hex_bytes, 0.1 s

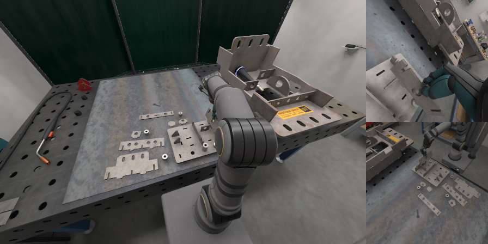R 168 446 452, -21 96 -17, 92 25 29, 0, tips 13 33 105, 19 46 106, 4 46 106. Base. Camera 628, 0 73 69, 100 0 0

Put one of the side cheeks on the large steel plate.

7AD95A7C08708037F1FFF800800800800800800800800800800800800
